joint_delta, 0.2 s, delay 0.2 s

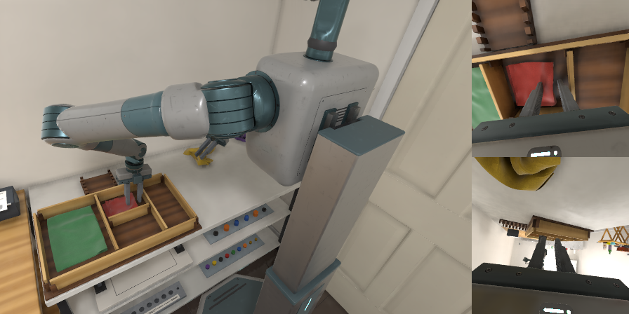R joints 44 20 -59 48 119 -77 -106, 602 -34 110, -26 87 -41, -96 -29 0, 22. L joints 69 42 -116 90 65 -57 -118, 541 328 23, 0 12 -99, -1 -99 -12, 37. Torso joints 931. Base. Camera -319 550 855, 62 -56 -56, -60 -79 12

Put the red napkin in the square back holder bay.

R500502500506500502504500 L525528496526534522474504 T498 B500500500
